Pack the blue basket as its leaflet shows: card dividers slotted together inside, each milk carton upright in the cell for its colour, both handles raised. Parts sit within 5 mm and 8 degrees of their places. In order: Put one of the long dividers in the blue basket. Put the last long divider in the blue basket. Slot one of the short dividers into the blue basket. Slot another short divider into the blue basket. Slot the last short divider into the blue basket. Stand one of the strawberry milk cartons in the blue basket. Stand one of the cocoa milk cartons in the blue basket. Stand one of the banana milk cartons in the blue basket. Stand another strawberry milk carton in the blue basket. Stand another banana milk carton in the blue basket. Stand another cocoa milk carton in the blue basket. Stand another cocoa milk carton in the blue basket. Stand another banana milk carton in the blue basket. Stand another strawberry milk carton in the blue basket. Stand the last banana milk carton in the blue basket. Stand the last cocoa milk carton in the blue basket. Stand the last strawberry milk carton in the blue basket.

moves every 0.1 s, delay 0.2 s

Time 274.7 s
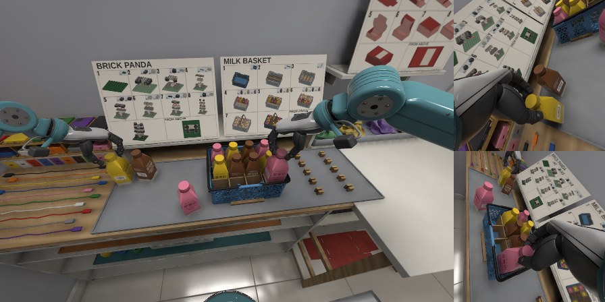C544 R540577326500600500425500566022t516529624i522566625m504566625e622545281 L401594340500600500441501419047t515484624i521422625m504422625e374546251

R500505499
R500506499
R500507500500500500500
R500507500
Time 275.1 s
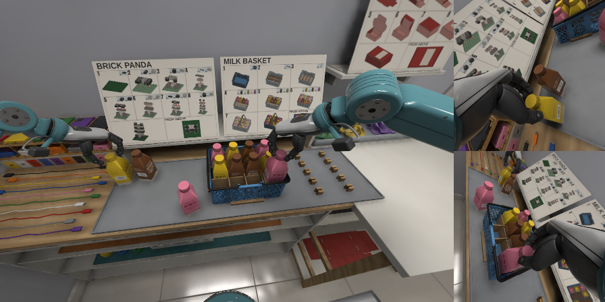C544 R540578326500600500425500566021t516529625i522565625m504566624e622545281 L401594340500600501441501419047t515484624i521422625m504422625e374546252

hold
R500507501
hold
hold
R500506501
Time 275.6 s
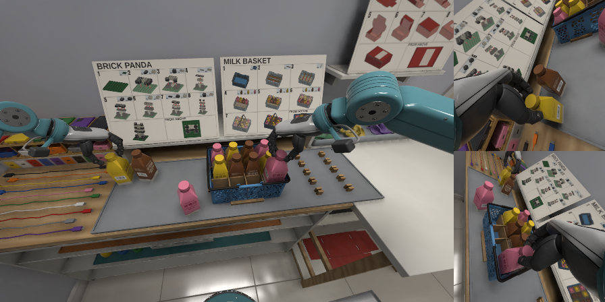C544 R540579327500600501425499566021t516528625i522565625m504565624e623545281 L401594340500600501441501419047t515484624i521422625m504422625e374546252

R501505501
R501504501
R500501501
R500499500
R500498499
R501497499
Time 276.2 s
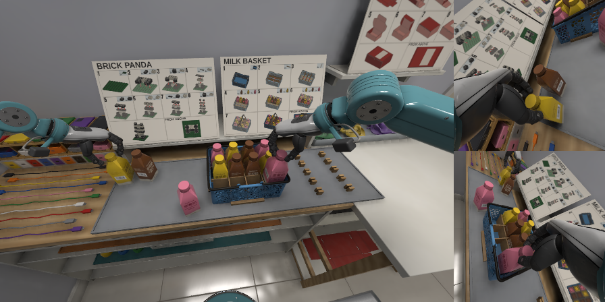C544 R540578326500600501425499566021t516528625i522565625m504565624e623545280 L401594340500600500441501419047t515484624i521422625m504422625e374546252

R501497499
hold
hold
hold
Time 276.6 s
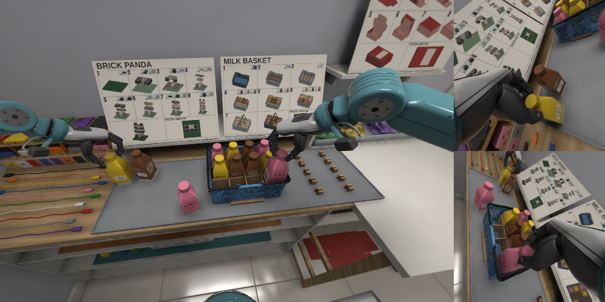C544 R540578326500600500425500566021t516529625i522565625m504566624e623545280 L401594340500600500441501419047t515484624i521422625m504422625e374546251

R499499500t504530488i497479492
R499499500499500500500
R499501500
R500502500i500480493
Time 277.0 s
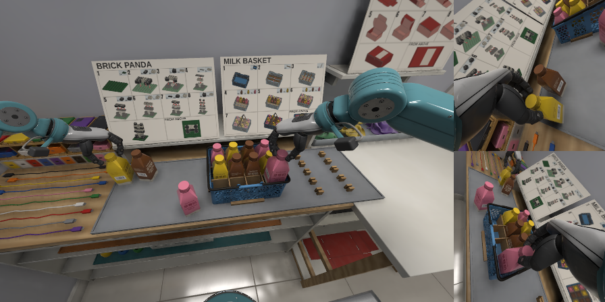C544 R540577326500600500425500566022t516529625i522565625m504566624e623545280 L401594340500600500441501419047t515484624i521422625m504422625e374546251

R500503500
R500503500
R500504500
R500505500
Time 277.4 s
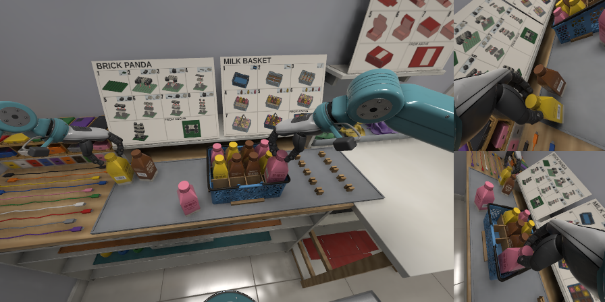C544 R540578326500600500425500566022t518529625i521565625m504565624e623545280 L401594340500600500441501419047t515484624i521422625m504422625e374546251

Rt501530488
hold
hold
R500503501
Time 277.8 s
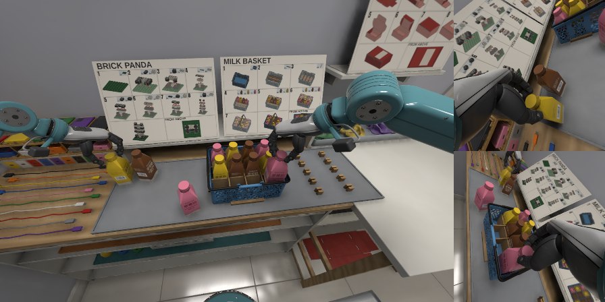C544 R540578326500600500425500566021t518528625i521565625m504565624e623545281 L401594340500600501441501419047t515484624i521422625m504422625e374546252

R500502501
R500500501
R500497501500499500500
R500496501500498500500t500530488m501492497
R500495500500496500500
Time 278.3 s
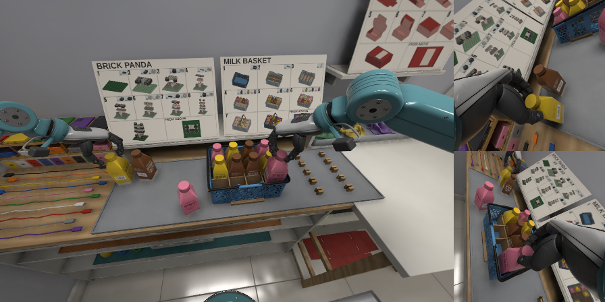C544 R540578326500600500425500566021t518528625i522565625m504565624e623545281 L401594340500600500441501419047t515484624i521422625m504422625e374546251

R500496500500495500500
R500497500500496500500
R500498500500497500500
R500498500500498500500
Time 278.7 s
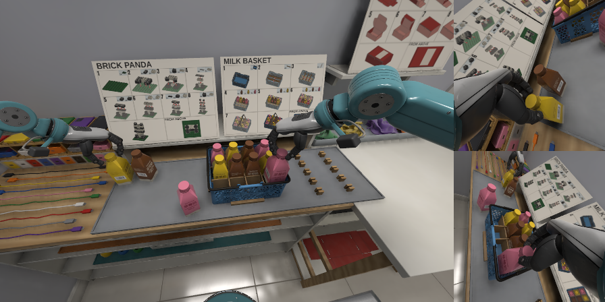C544 R540577326500600500421500562022t515529624i522565625m505566625e622545281 L401594340500600500441501419047t515484624i521422625m504422625e374546251

hold
hold
R500499499500501500500
R500499499500503500500
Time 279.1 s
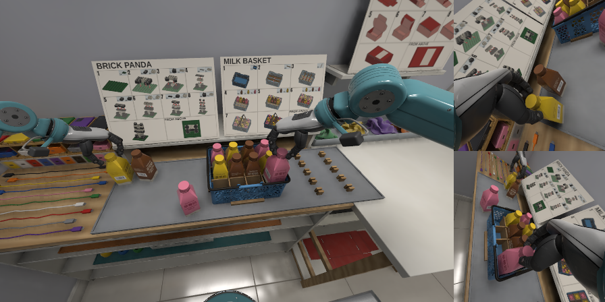C544 R540576326500600500420500559022t514529624i522565625m505567625e622545281 L401594340500600500441501419047t515484624i521422625m504422625e374546251

R499500499499504499500t504529489m500490497
R499500500499504499500
R500500500500503500500
R501500499500503500500
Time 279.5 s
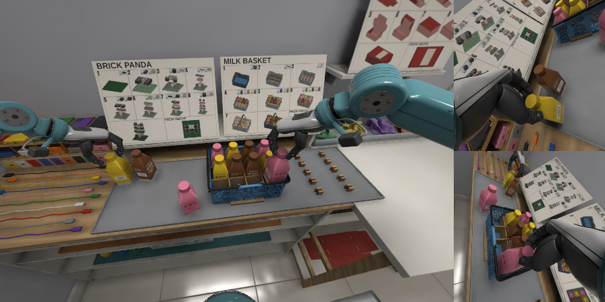C544 R540576326500600499422501562022t514529624i522565625m505567625e622545281 L401594340500600500441501419047t515484624i521422625m504422625e374546251

R501501499
R500503500
R500504500
R501503500
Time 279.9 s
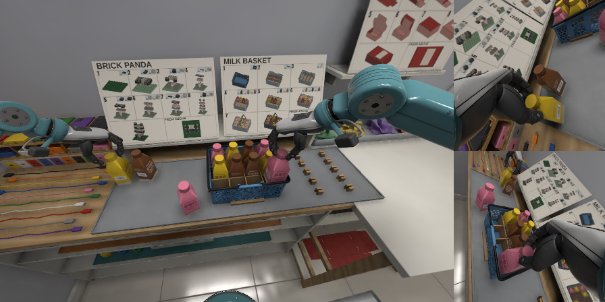C544 R540577326501600499424501565022t515529624i522565625m504567625e622545281 L401594340500600500441501419047t515484624i521422625m504422625e374546251

R501503500
R500503500
R500502500
Rt505529489m500489496
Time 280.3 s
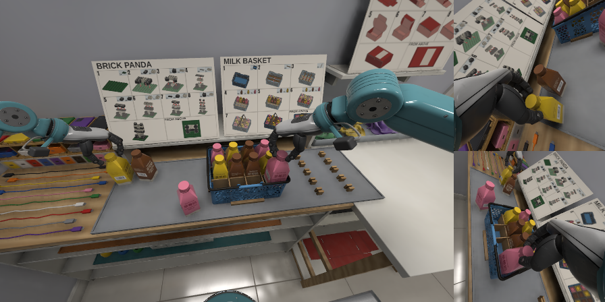C544 R540579326501600499424501565022t515529624i522565625m504567625e622545281 L401594340500600500441501419047t515484624i521422625m504422625e374546251

hold
hold
R500501499
R500503500
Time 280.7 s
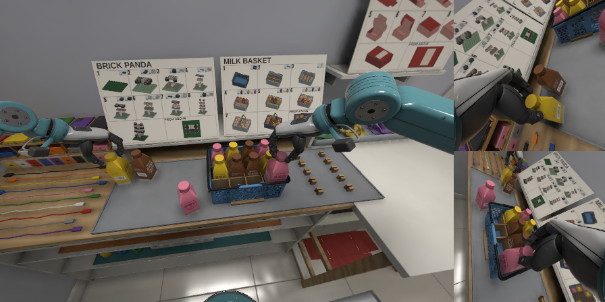C544 R540579326501600499424501565022t516529624i522565625m504566625e623546280 L401594340500600500441501419047t515484624i521422625m504422625e374546251

R499506500
R499508500
R499510500501500501500
R499510500
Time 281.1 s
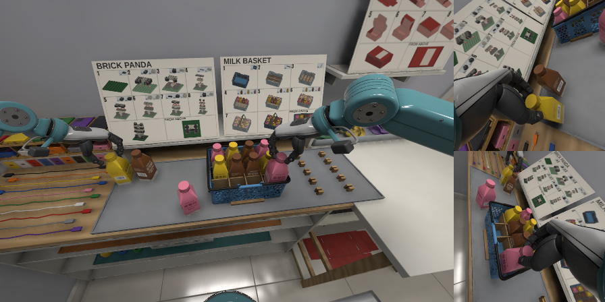C544 R540581326501600499424501565021t516529624i522565625m504566625e623546280 L401594340500600500441501419047t515484624i521422625m504422625e374546251

R499511499e501500498
R499511500
R500510500
R501510500
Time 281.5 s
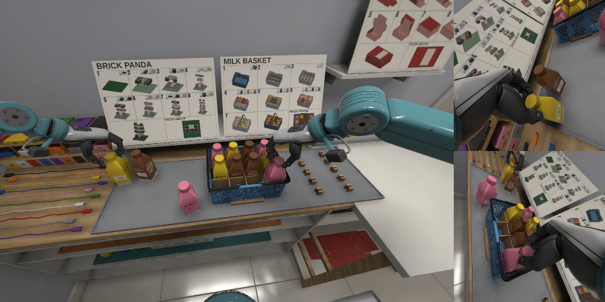C544 R540586326500600499424500565021t516529624i522565625m504566625e623547279 L401594340500600500441501419047t515484624i521422625m504422625e374546251

R501509499
R500508499
R500506499
R500505500
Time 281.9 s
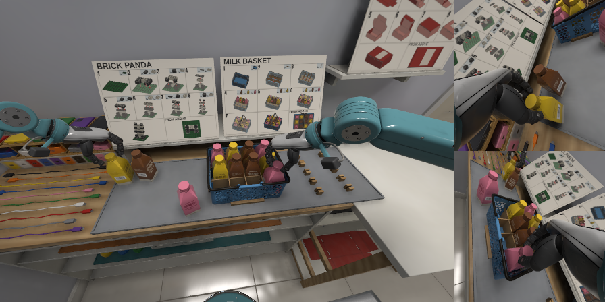C544 R540591326500600499424500565021t516529624i522565625m504566625e623548279 L401595340500600500441501419047t515484624i521422625m504422625e375546251

hold
hold
hold
Rt501515496i499489497m501495498
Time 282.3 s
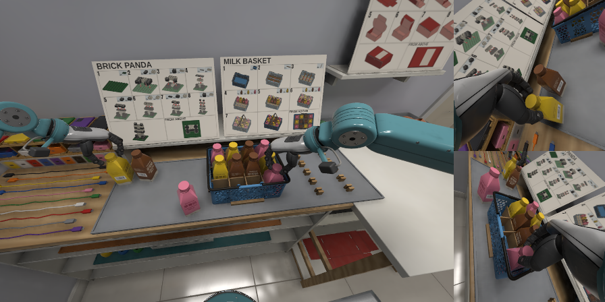C544 R540593326500600499424500565021t516529624i522565625m504566625e623549278 L401595340500600500441501419047t515484624i521422625m504422625e375546251

Rt499500500i500499500m500499500
Rt500499500i500501500m500501500
R500500500t500499500i500502500m500502500
R500500500t500499500i500502500m500502500
Rt500498500i500502500m500503500
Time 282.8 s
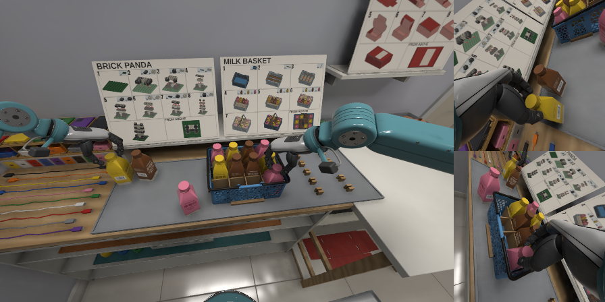C544 R540593326500600499424500565026t516526625i522567626m504567625e624549279 L401595340500600500441501419047t515484624i521422625m504422625e375546251

Rt500491499i500508499m500508500
Ri499508500m500508500
Rm500505500
Rt499498500
hold
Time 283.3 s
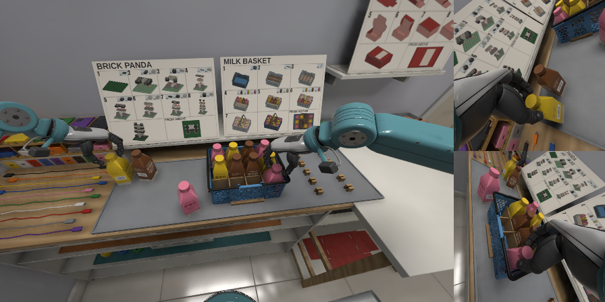C544 R540593326500600499424500565039t516519624i522574625m504574625e623549279 L401595340500600500441501419047t515484624i521422625m504422625e375546251

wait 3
R500493500
R500486501
R501481501500500501500
R503480502500499502500
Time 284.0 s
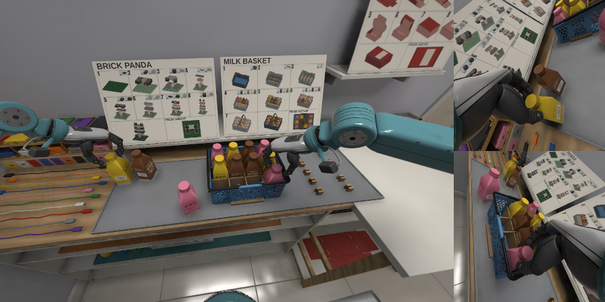C544 R540592326500600499424500565044t515517624i521576626m504576625e623549279 L401595340500600500441501419047t515484624i521422625m504422625e375546251

R508485503501496506500
R512493504502494511500
R516497506502493513500
R517499506503492513500
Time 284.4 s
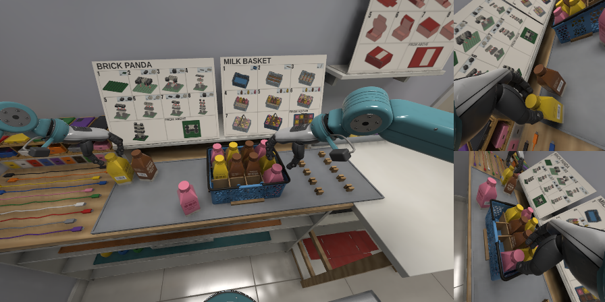C544 R541584327496600500423497563043t515517624i521576626m504576625e625547277 L401595340500600500441501419047t515484624i521422625m504422625e375546251

R517500507503492513500
R517500508503493514500
R518500508503493514500
R517501508503492513500
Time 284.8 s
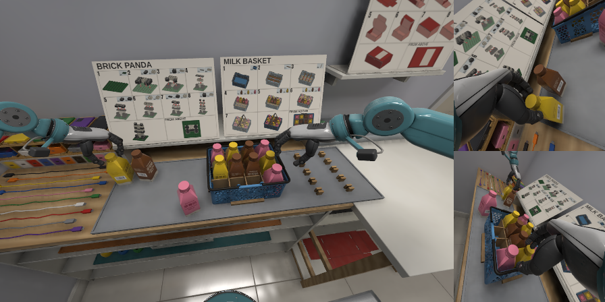C544 R547583329477597502418479554044t515517624i521576626m504576625e630545267 L401595340500600500441501419047t515484624i521422625m504422625e375546251

R514503507502492513500
R511506507502492513500
R507509506503492513500
R505511506503492513500
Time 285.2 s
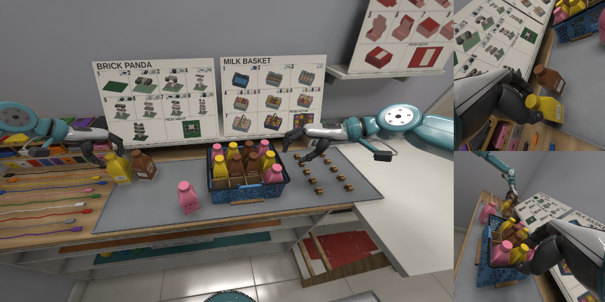C544 R553583332460592503419463545044t515517624i521576626m504576625e632545263 L401595340500600500441501419047t515484624i521422625m504422625e374546251

R504512506503492513500
R504512507503492513500
R503512507503493513500e490529511
R504512506503493513500e487536510
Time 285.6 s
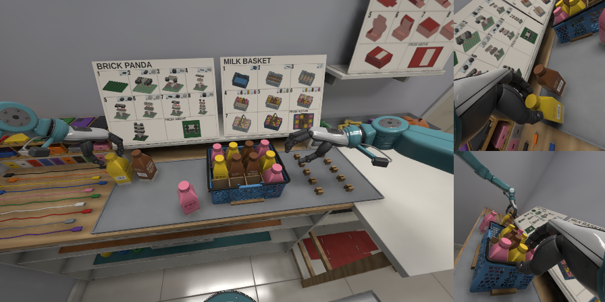C544 R555587335441581500424444533044t515517624i521576626m504576625e630550266 L401595340500600500441501419047t515484624i521422625m504422625e375546251

R506514505502493513500e485537510
R505512506502493513500e483533513
R503511505502493512500e482529513
R502509504502494509500e482525511
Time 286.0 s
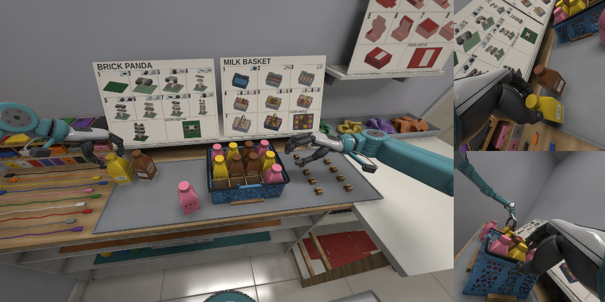C544 R557592338426567496434429522044t515517624i521576626m504576625e625563271 L401595341500600501441501419047t515484624i521422625m504422625e375547252

R501508502501496507500e484519509
R500506502501497505500e488513506
R500503501e494507504
hold
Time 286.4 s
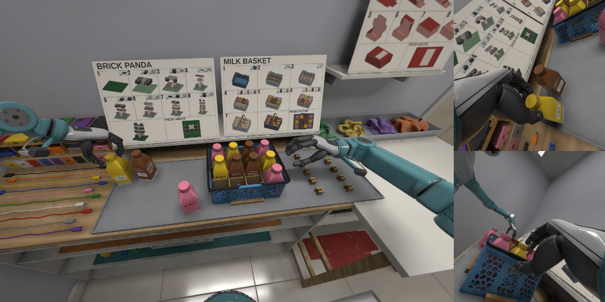C544 R558596339418556491443419515044t515517624i521576626m504576625e618574275 L401595340500600500441501419047t515484624i521422625m504422625e375546251

hold
hold
Lt500497500i500502500m500503500
Lt500495500i500505500m500505500
Lt500495500
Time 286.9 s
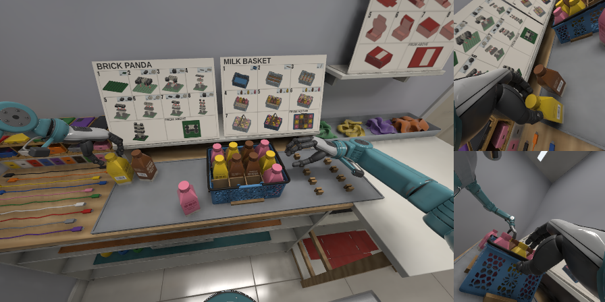C544 R558596339417554490445418514044t515517624i521576626m504576625e616575276 L401595340500600500441501419047t515484624i521422625m504422625e375546252

Lt500495500i500505500m500505500
Lt500496500i500504500m500505500
Lt500496500i500504500m500505500
Lt500496500i500504500m500505500
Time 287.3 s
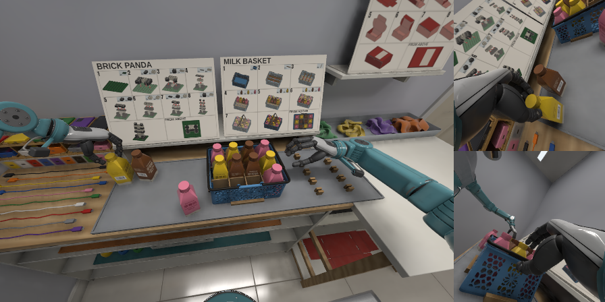C544 R558596339417554490445418514044t515517624i521576626m504576625e616575276 L401595340500600500441501419037t516479624i521427625m504427625e375546251

Lt499496500i500504500m500505500
Lt499495500i500504500m500505500
Lt500501500i501500500m500505500
Lt500494498i500503499m500501499
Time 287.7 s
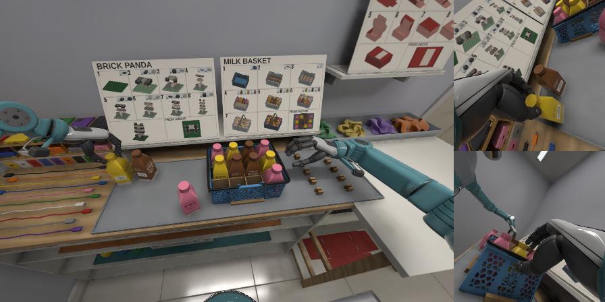C544 R558596339417554490445418514044t515517624i521576626m504576625e616575276 L401595340500600500441501419027t515475625i521432625m504434625e375546251

Lt502482495i500510497m501504498
Lt502472491i499516495m501507497
Lt502475492
Lt502475491i499516495m500509496
Lt502474491i499517495m500510496
hold
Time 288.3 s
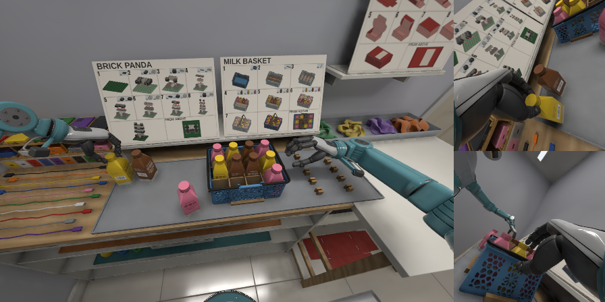C544 R558596339417554490445418514044t515517624i521576626m504576625e616575276 L401595340500600501441501419023t515472624i521434625m504435625e375546251

Li499518494
hold
L500499500
L500495500
L500490499t503476492i499515495m501508497
R500500500 L500482500t503475491i499516495m501509497
L500477501t503472490i499518494m501510496
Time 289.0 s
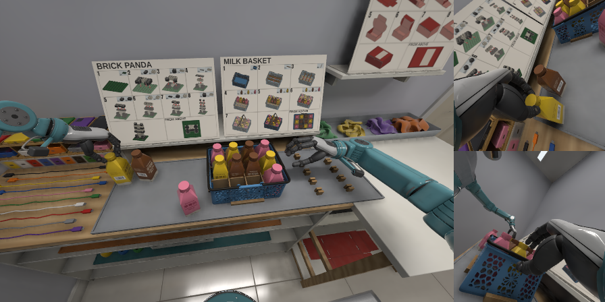C544 R558596339417554490445418514044t515517624i521576626m504576625e616575276 L401594340500600500441500419023t515472624i522434625m504435625e375546251

L500472501
L500470500t503472489
L500468500
L500469500e502486503
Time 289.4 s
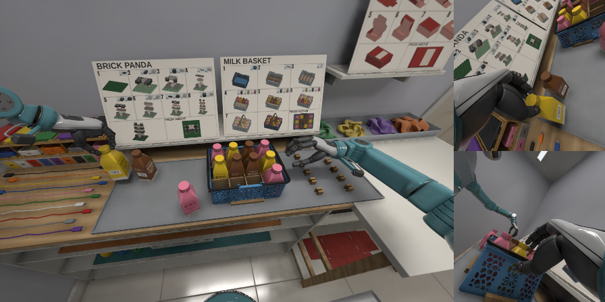C544 R558596339417555490445418514044t515517624i521576626m504576625e616575276 L401584340500600501441501419023t515472624i522434625m504435625e375543252

L500471500e502486503
L500472500
L499472500
L498470500
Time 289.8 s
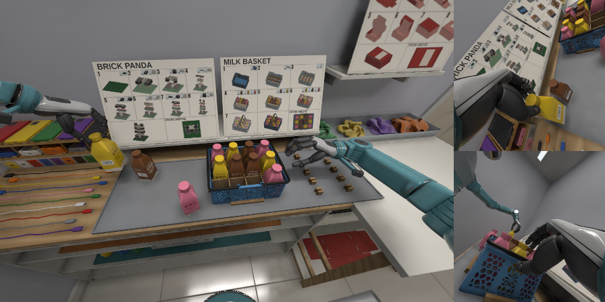C544 R558596339417554490445418514044t515517624i521576626m504576625e616575276 L401572340500600500441501419022t515472624i522434625m504435625e375538253

L499473499
L500478499
L501484500
L501488501
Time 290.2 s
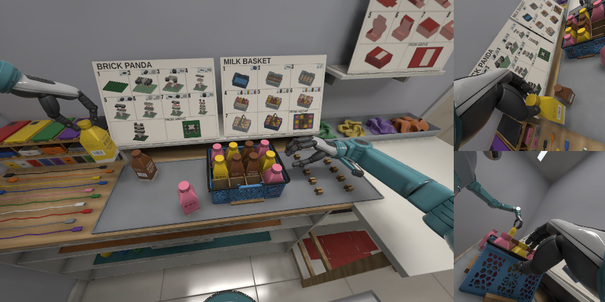C544 R558596339417554490445418514044t515517624i521576626m504576625e616575276 L400560340501600501441501419022t515472624i522434625m504435625e376534255

L505493501
L509497499t504472490i498519493
L514499498
L518499497
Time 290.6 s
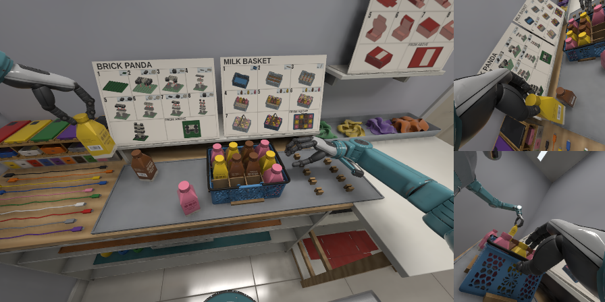C544 R558596339417555490445418514044t515517624i521576626m504576625e616575276 L402556340500600500441501419022t515472624i522434625m504435625e377532256

L522499496e500496499
L525499496
L526499496
L525499497500501500500
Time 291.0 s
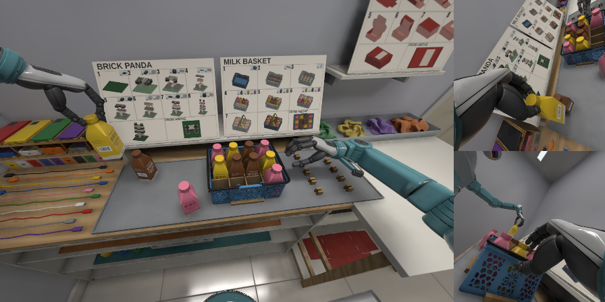C544 R558597339417554490445418514044t515517624i521576626m504576625e616576276 L410557339500600500441500419022t516472624i522434625m504435625e377532256

L524499498
L525498498
L525498497500501499500
L525498496
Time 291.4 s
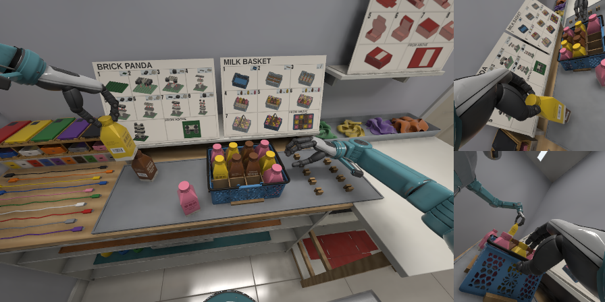C544 R558597339417555490445418514044t515517624i521576626m504576625e616576276 L420557338500600500440500420022t516472624i522434625m504435625e378531257

L525499496
L526499496e505494506
L526499497e506493507
L525499497500501500500
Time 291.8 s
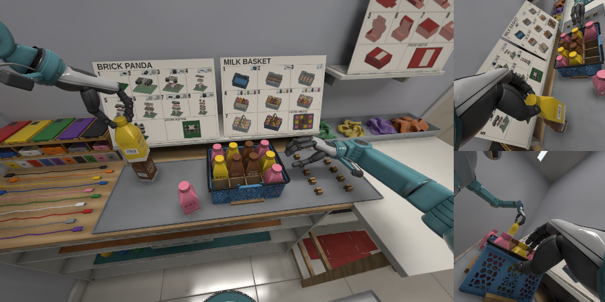C544 R558597339417555490445418514044t515517624i521576626m504576625e616576276 L431556337501600500440501420022t516472624i522434625m504435625e380531259

L525499498
L524500498
L524500498
L523500498
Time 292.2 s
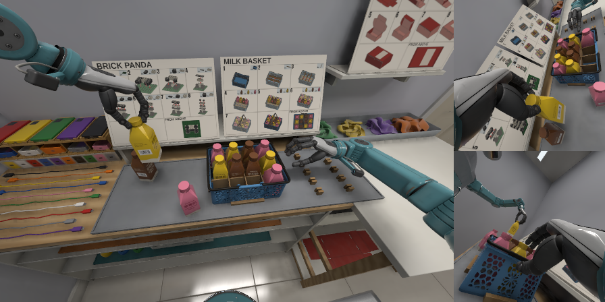C544 R558596339417554490445418514044t515517624i521576626m504576625e616575276 L442556335501600501439501421022t516472624i522434625m504435625e383529262

L524500497500501500500
L524500497
L526499496
L526498496e511492509
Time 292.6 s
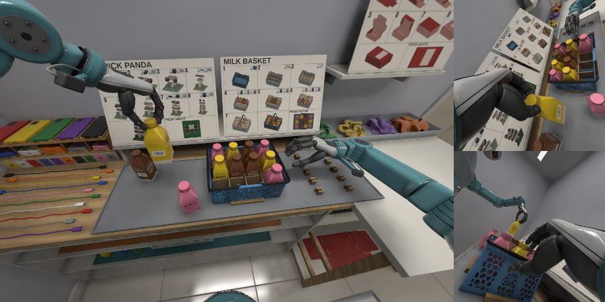C544 R558596339417555490445418514044t515517624i521576626m504576625e616575276 L452556334501600500439501421022t516472624i522434625m504435625e386528266

L525498497500501500500
L524497498
L524499498
L524499498
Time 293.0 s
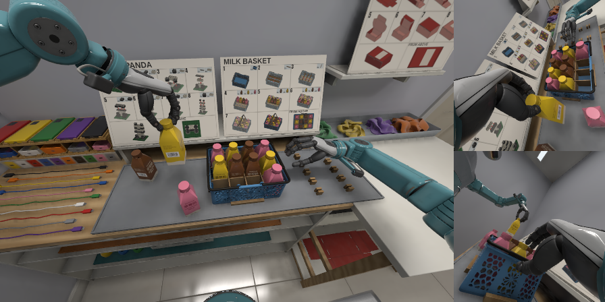C544 R558596339417554490445418514044t515517624i521576626m504576625e616575276 L461556333500600500438500421022t516472624i522434625m504436625e391525270

L525500498
L525500498500501500500
L524499498
L522499498e514494508
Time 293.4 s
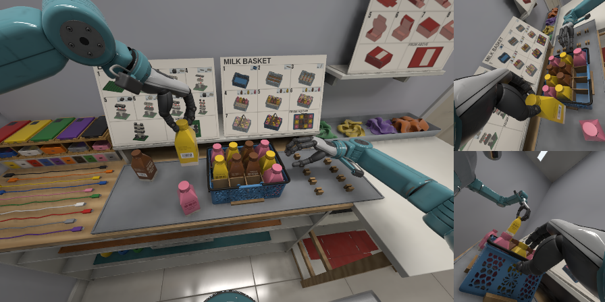C544 R558596339417555490445418514044t515517624i521576626m504576625e616575276 L473556332500600500438500422022t516472624i522434625m504436625e397524275

L514499498e508496504
L505499499e503497501
Lt502473490m501511495
hold
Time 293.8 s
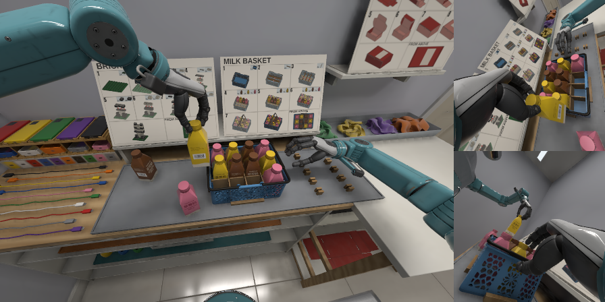C544 R558596339417554490445418514044t515517624i521576626m504576625e616576276 L481556331500600500437500422022t516472624i522434625m504436625e402522278

L502499500
L511499498
L520499497
L524499496500501500500
